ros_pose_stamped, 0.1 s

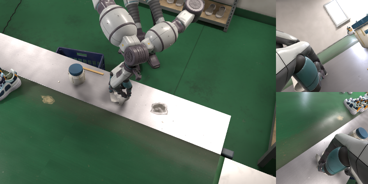R 910 -509 883, 14 27 -95, -33 -89 -31, 0, tips 19 47 154, 25 64 155, 9 56 79. L 818 -553 821, 37 -49 -79, -49 62 -61, 0, tips 30 -55 100, 27 -54 151, 8 -54 93. Camera 1678 -797 1997, -55 25 -80, 37 93 4
right_pose: {position: {x: 0.9101, y: -0.5088, z: 0.8827}, orientation: {x: -0.971, y: 0.179, z: -0.046, w: 0.149}}
right_gripper: {position: 0.0000}
right_thumb: {thumb_x: 0.0194, thumb_y: 0.0474, thumb_z: 0.1541}
right_index: {index_x: 0.0253, index_y: 0.0642, index_z: 0.1550}
right_middle: {middle_x: 0.0088, middle_y: 0.0558, middle_z: 0.0786}
left_pose: {position: {x: 0.8179, y: -0.5532, z: 0.8209}, orientation: {x: -0.311, y: 0.893, z: -0.308, w: 0.101}}
left_gripper: {position: 0.0000}
left_thumb: {thumb_x: 0.0300, thumb_y: -0.0547, thumb_z: 0.0998}
left_index: {index_x: 0.0268, index_y: -0.0541, index_z: 0.1512}
left_middle: {middle_x: 0.0083, middle_y: -0.0544, middle_z: 0.0932}

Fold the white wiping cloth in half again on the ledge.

right_pose: {position: {x: 0.9044, y: -0.5101, z: 0.8838}, orientation: {x: -0.954, y: 0.247, z: -0.054, w: 0.160}}
right_thumb: {thumb_x: 0.0227, thumb_y: 0.0629, thumb_z: 0.1495}
right_index: {index_x: 0.0279, index_y: 0.0500, index_z: 0.1501}
right_middle: {middle_x: 0.0088, middle_y: 0.0558, middle_z: 0.0785}
left_pose: {position: {x: 0.8137, y: -0.5581, z: 0.8169}, orientation: {x: -0.311, y: 0.894, z: -0.307, w: 0.100}}
left_thumb: {thumb_x: 0.0302, thumb_y: -0.0549, thumb_z: 0.1004}
left_index: {index_x: 0.0279, index_y: -0.0485, index_z: 0.1481}
left_middle: {middle_x: 0.0088, middle_y: -0.0544, middle_z: 0.0931}
